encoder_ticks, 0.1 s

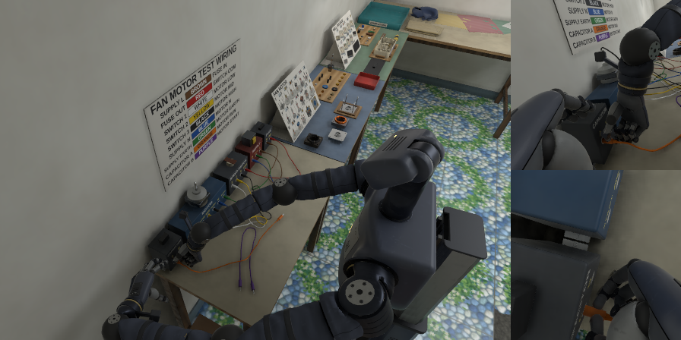R joints 69 -13 -91 32 -118 57 -8, 686 121 44, 55 60 -58, -12 -63 -77, 0, tips 15 35 105, 18 56 109, 7 45 63, -10 43 56, -22 41 51. L joints 64 32 -55 29 132 -85 -74, 636 240 154, -16 -58 -80, -44 76 -47, 96, tips 15 12 123, 21 -106 124, 4 -106 125, -13 -107 122, -28 -104 102. Torso joints 729. Camera 189 613 1166, 25 -67 -70, -93 -36 1
2834,1896,1017,2412,701,2694,1952,0,15,35,105,18,56,109,7,45,63,-10,43,56,-22,41,51,2780,2407,1418,2380,3545,1083,1203,96,15,12,123,21,-106,124,4,-106,125,-13,-107,122,-28,-104,102,729

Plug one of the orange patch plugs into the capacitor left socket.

2834,1863,1031,2328,719,2675,1896,0,21,56,93,24,36,93,7,45,63,-10,43,57,-21,41,51,2789,2391,1415,2343,3542,1071,1190,96,15,12,123,21,-106,124,4,-106,125,-13,-107,122,-28,-104,102,729
